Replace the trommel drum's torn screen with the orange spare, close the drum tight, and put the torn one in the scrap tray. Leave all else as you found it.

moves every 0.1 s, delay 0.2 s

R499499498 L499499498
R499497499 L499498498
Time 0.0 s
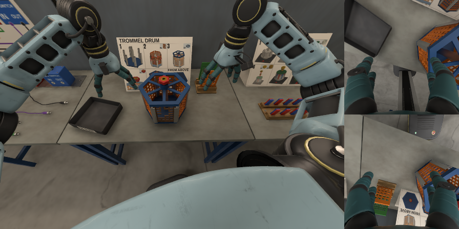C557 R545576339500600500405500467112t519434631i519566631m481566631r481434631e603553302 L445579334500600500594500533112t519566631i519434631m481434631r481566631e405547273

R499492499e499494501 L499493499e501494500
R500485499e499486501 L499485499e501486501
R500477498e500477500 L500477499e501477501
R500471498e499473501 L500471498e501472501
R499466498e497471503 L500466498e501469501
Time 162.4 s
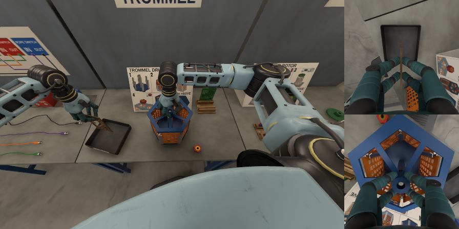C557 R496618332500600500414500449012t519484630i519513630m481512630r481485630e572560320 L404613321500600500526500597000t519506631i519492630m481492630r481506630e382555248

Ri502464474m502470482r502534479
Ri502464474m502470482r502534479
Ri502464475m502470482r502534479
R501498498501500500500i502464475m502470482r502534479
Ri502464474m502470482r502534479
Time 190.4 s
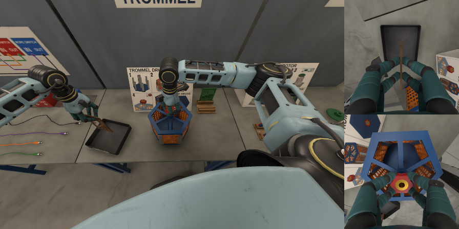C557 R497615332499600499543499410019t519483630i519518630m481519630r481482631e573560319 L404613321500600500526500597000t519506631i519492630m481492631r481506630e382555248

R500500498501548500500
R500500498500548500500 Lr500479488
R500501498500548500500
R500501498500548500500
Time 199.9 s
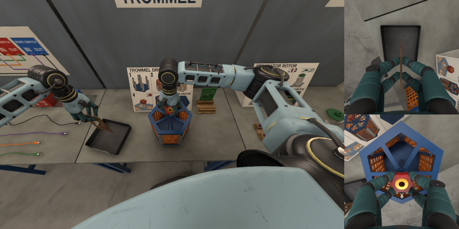C557 R497615331500600499587500451022t519481630i519520630m481518631r481483631e573562319 L404613321500600500526500597000t519506631i519492630m481492630r481506630e382555248

Rt500516494i500474488m500473487r500525488
Rt500513495i500479491m500478490r500520491
Rt499514495i500477490m500476489r500522490
Rt499516494i500474488m500473487r500525488
Ri500475489m500474488
Rt500513495i500479491m500478490r500520491
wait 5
R501498499
hold
hold
R501498499500509500500
R501498499500519500500
R501498499501534500500
R501498499501544500500e500500500
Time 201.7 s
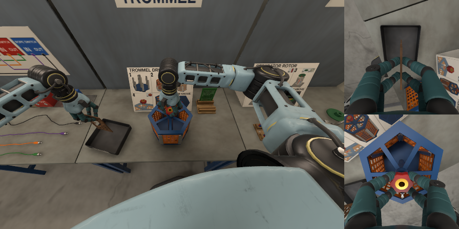C557 R497615331500600499584499446022t519481630i519520630m481518631r481483630e573562319 L405613321500600500526500597000t519506631i519492630m481492630r481506630e382555248

R501499499500551500500t499514495i500477490m500476490r500522490
R502499499500553500500t499516494i500474488m500474488r500525488
R502499499500554500500t499518493i500471486m500471485r500528486
R502499499501554500500t500519492i500470485m500470484r500529484
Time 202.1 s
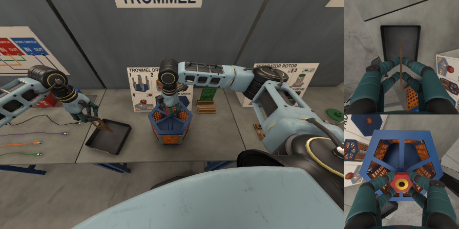C557 R497616331500600500546500411022t519481630i519519630m481518631r481483630e573563319 L405613321500600500526500597000t519506631i519492630m481492630r481506630e382555248

R501499499500554500500
R501499499500553500500e498502500
R501499499500553500500
R502499499500554500500
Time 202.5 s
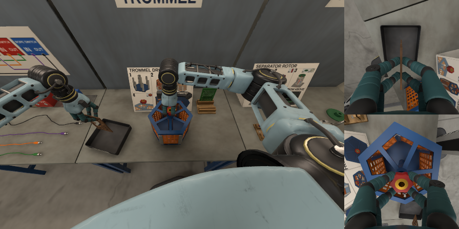C557 R497616331500600500482500402022t519481630i519519630m481518630r481483630e573565318 L405613321500600500526500597000t519506631i519492630m481492630r481506630e382555248

R502499498500554500500
R501499498500554500500
R501499498500553500500
R501499498500553500500
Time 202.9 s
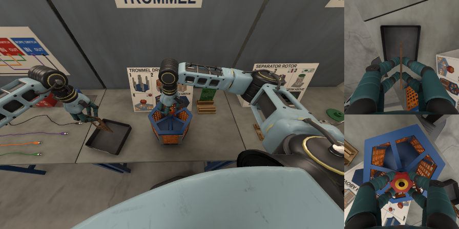C557 R497616331500600500426500433022t519481630i519519630m481518630r481483630e573566318 L405613321500600500526500597000t519506631i519492630m481492630r481506630e382555248

R501498498500554500500e499502500
R501498497500554500500
R501498497500554500500
R501498497500554500500
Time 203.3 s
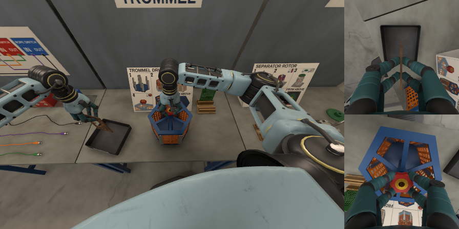C557 R497616332500600500401500483022t519481630i519519630m481518630r481483630e572568318 L405613321500600500526500597000t519506631i519492630m481492630r481506630e382555247

R501498497500554500500
R500498497500553500500
R500498497500553500500
R499498497500553500500
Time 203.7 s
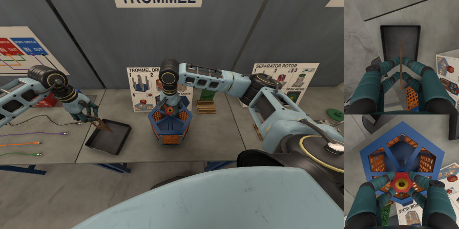C557 R497616332500600500416500554022t519481630i519519630m481518630r481483630e572569317 L405613321500600500526500597000t519506631i519492630m481492630r481506630e382555247

R499499497500554500500e497503500
R499499497500554500500
R499499497500554500500
R498499498500554500500
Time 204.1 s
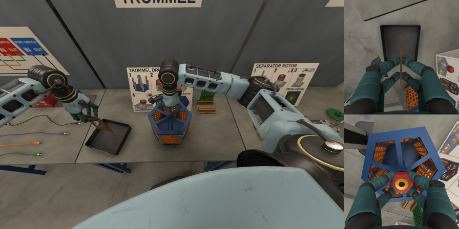C557 R497616332500600500466500594022t519481630i519519630m481518630r481483630e571572317 L404613321500600500526500597000t519506631i519492630m481492630r481506630e382555247

R498499498500554500500
R499499498500553500500
R499499498500553500500
R499499498500552500500
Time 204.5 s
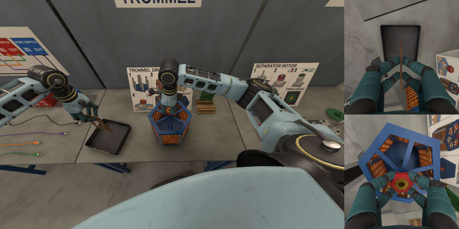C557 R497616332501600500531500595022t519481630i519519630m481518630r481483630e571573316 L404613321500600500526500597000t519506631i519492630m481492630r481506630e382555248

R499499498501545500500t499518493i501470485m501470485r501529485e498504499
R499500499500535500500
R499500499500521500500i501470485m501470485r501529485
Ri501470485m501470485r501529485
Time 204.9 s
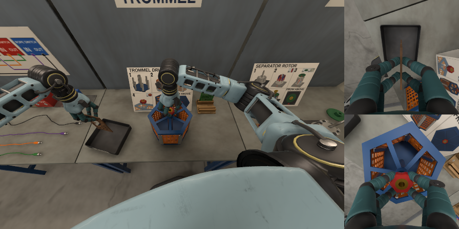C557 R497616332501600500575500566022t519481630i519519630m481518630r481483630e570576315 L404613321500600500526500597000t519506631i519492630m481492630r481506630e382555248

Ri501470485m501470485r501529485
Ri501470485m501470485r501529485
Ri501470485m501470485r501529485
Rt499514495i501477490m501477490r501523489
Rt500505498i500492497m500492497r500508497
Rt500499500i500501500m500501500r500499500
Rt500497500i500503500m500503500r500497500
Rt500495500i500504500m500504500r500495500
Rt500489501i500510500m500511500r500487500
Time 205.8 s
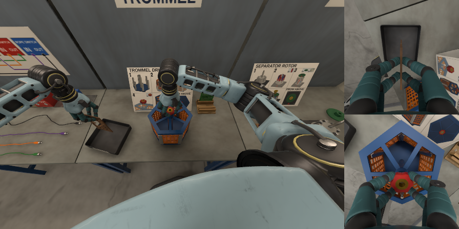C557 R497616332501600499586500551024t519481630i519521630m481519631r481482630e570576316 L404613321500600500526500597000t519506631i519492630m481492630r481506630e382555248

Rt500491501i500511500m500512500
Ri500507501m500509500r500492501
Ri500502500m500503500r500497500
hold
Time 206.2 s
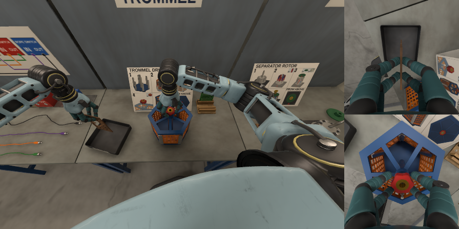C557 R497616332501600499586500551041t519471631i519528631m481528631r481472631e570576315 L404613321500600500526500597000t519506631i519492630m481492630r481506630e382555248

Ri500499500
hold
hold
R501499499
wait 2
R501499499500498500500
R501499499500489500500
R501499499500478500500
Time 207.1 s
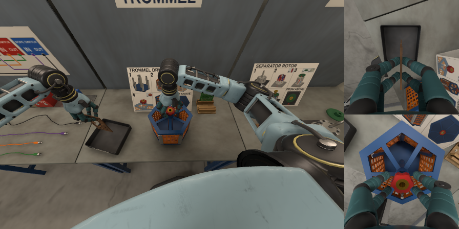C557 R497616332501600499586500551045t519470631i519531631m481531631r481470631e570576315 L404613321500600500526500597000t519506631i519492630m481492630r481506630e382555248

R501499499500462501500
R501499499500450501500
R500499499500442500500
R500499499500440500500
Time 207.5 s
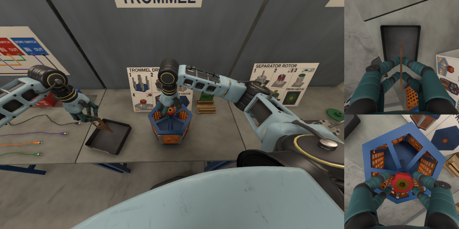C557 R497616332501600500572500570045t519470631i519531631m481531631r481469631e570576316 L404613321500600500526500597000t519506631i519492630m481492630r481506630e382555248

R500499499500439500500e501491503
R501500499500439500500
R501500499500438500500
R501500499500438501500
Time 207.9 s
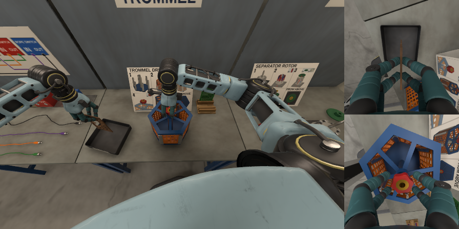C557 R497615332501600500509500600045t519470631i519531631m481531631r481469631e571573317 L404613321500600500526500597000t519506631i519492630m481492630r481506630e382555248

R501499499500439500500
R501499499500439500500
R501499499500439500500e500491503
R501500499500439500500
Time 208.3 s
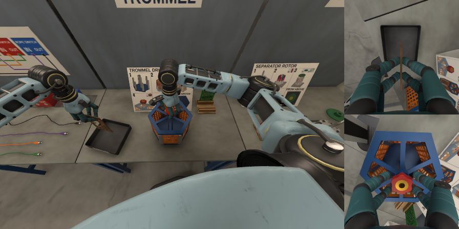C557 R497616332500600500438500579045t519470631i519531631m481531631r481469631e572571317 L404613321500600500526500597000t519506631i519492630m481492630r481506630e382555248

R501499499500439500500
R501499499500439500500
R501499499500438500500
R501500499500438500500
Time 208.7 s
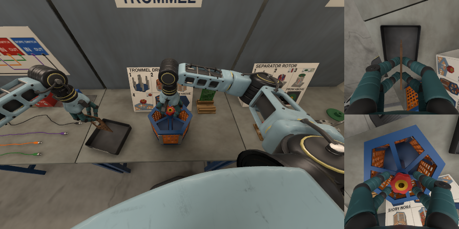C557 R497616331500600501401500516045t519470631i519531631m481531631r481469631e572568318 L404613321500600500526500597000t519506631i519492630m481492630r481506630e382555248

R501500499500439500500
R501500499500439500500e499493502
R501499499500439500500
R501499499500439500500
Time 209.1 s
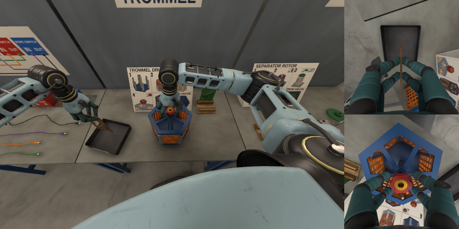C557 R497616331499600500417500444045t519470631i519531631m481531631r481469631e572567318 L404613321500600500526500597000t519506631i519492630m481492630r481506630e382555248

R501499499500439500500
R500499499501439500500
R500499499501438500500
R500499499500438500500
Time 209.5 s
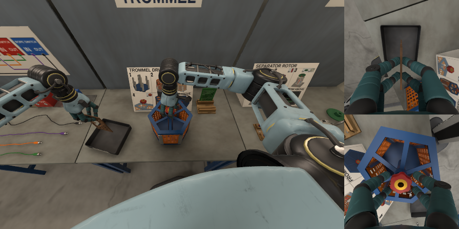C557 R497615331500600500477499403045t519470631i519531631m481531631r481469631e573565319 L404613321500600500526500597000t519506631i519492630m481492630r481506630e382555248

R501500499500439500500e498492502
R501500500500441500500
R501499500500449500500
R501499500500460500500
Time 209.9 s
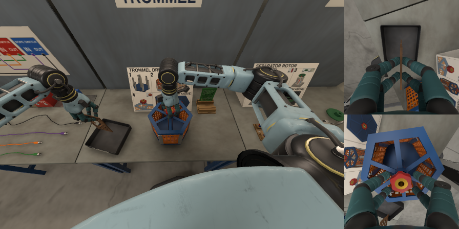C557 R497615331500600499549499413045t519470631i519531631m481531631r481469631e572563319 L404613321500600500526500597000t519506631i519492630m481492630r481506630e382555248

R501499499500476500500
hold
hold
Lm500524486r500480488
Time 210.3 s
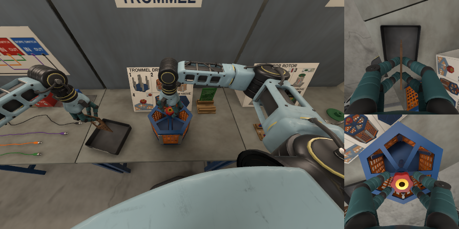C557 R497615331500600499586499449045t519470631i519531631m481531631r481469631e572562319 L404613321500600500526500597000t519506631i519492630m481492630r481506630e382555248

hold
Rt500506500i500494500m500494500r500505500
Rt500512500i500488500m500488500r500512500
Rt500512500i500488500m500488500
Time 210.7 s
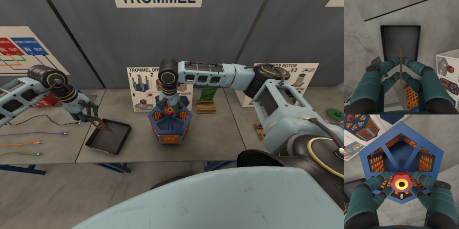C557 R497615331500600499587499452045t519470631i519531631m481531631r481469631e572562319 L404613321500600500526500597000t519506631i519492630m481492630r481506630e382555248

Rt500512500i500488500m500488500r500511500
Rt500502499i500497499m500497499r500503499
Rt500507497i500488496m500489496r500510497
Rt500512494i500480491m500481491r500518492
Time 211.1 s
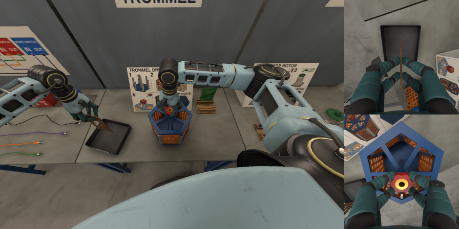C557 R497615331500600499587499451024t519480632i519521632m481520632r481480631e573562319 L404613321500600500526500597000t519506631i519492630m481492630r481506630e382555248

Rt500514494i500478491m500480491r500519492
Rm500481492
Ri500480492
Rt499513495i500478491m500480492r500519492
Rt499515494i500475489m500477490r500522490
Rt499514495i500477490m500479491r500520491
Rt500512496i500480492m500482493r500518493
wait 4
R500499499501509501500
R500499499501520501500
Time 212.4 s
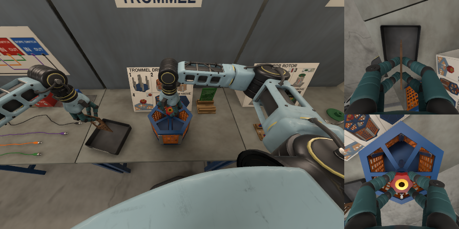C557 R497616331500600499587499451022t519481630i519519630m481518630r481482630e572562319 L404613321500600500526500597000t519506631i519492630m481492630r481506630e382555248

R500499499500534500500
R500499499500544500500
R500499499500551500500t499513495i500478491m500480492r500519492
R500499499500553500500t499515494i500475489m500477490r500522490
